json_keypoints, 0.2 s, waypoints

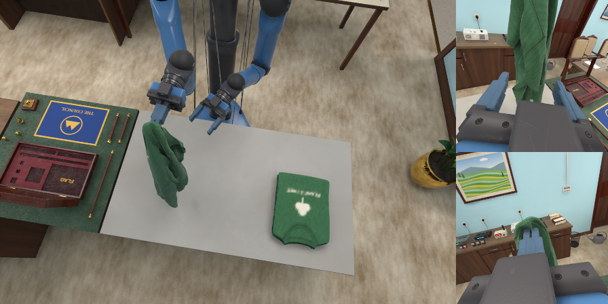R 682 -82 748, 99 -14 -3, -14 -99 0, 2. L 516 2 477, 85 -50 -17, -50 -86 1, 80. Base. Camera 997 134 1396, -39 -1 -92, -13 99 4
{"right": {"points": [563.8, -65.0, 751.8, 684.1, -71.5, 748.3, 680.9, -93.1, 748.3]}, "left": {"points": [413.6, 61.6, 497.8, 490.2, -41.5, 477.3, 540.9, 45.1, 476.7]}, "base": [0.0, 0.0, 0.000]}

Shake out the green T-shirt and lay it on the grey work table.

{"right": {"points": [563.5, -64.8, 752.0, 683.7, -72.4, 748.7, 680.8, -92.2, 748.7]}, "left": {"points": [413.4, 61.6, 497.9, 490.1, -41.5, 477.4, 540.7, 45.1, 476.9]}, "base": [0.0, 0.1, 0.000]}
